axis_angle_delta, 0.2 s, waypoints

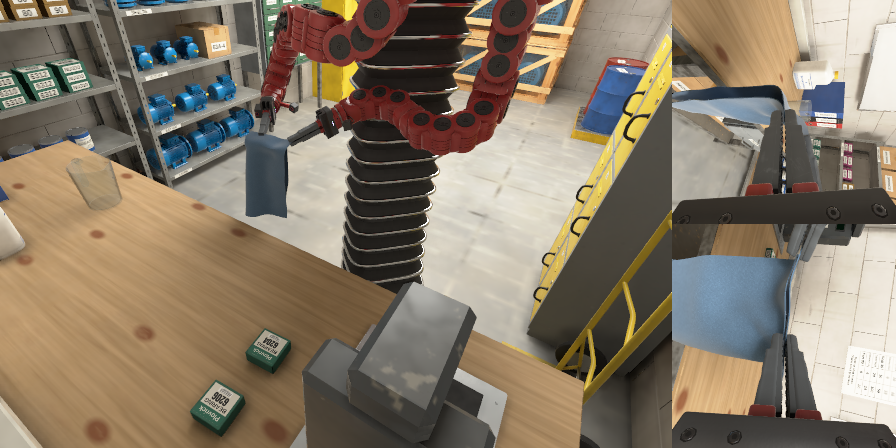R -59 -465 1134, 94 -25 -25, 24 -6 97, 3. L 4 -380 1135, 17 -92 -34, 6 -34 94, 3. Camera 976 -476 1583, -77 19 -62, 22 98 2

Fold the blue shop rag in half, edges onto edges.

right position: 1.2 -1.2 -0.5; rotation: 0.05 -0.06 1.00 0.5; gripper: 0.4
left position: 1.1 -1.1 -0.5; rotation: -0.33 0.01 0.94 1.3; gripper: 0.3
